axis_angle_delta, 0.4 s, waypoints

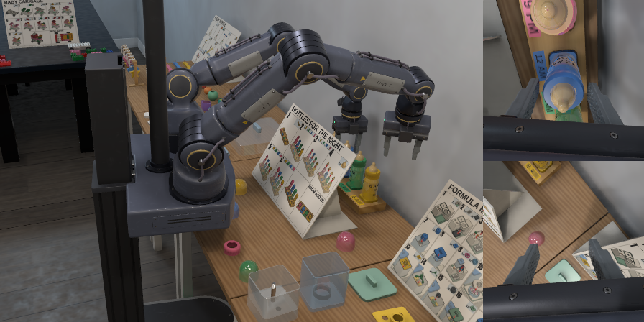R 595 -222 325, 13 26 -96, 89 -45 0, 62. L 630 182 131, -1 0 -100, 100 -6 -1, 60. Base. Camera -95 -1354 954, 20 86 -47, 98 -21 3

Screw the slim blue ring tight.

right position: 0.0 0.0 0.0; rotation: -0.36 -0.87 0.34 0.2
left position: 0.0 -0.1 0.1; rotation: 0.02 0.00 1.00 32.8
base: 0.0 0.0 -0.1
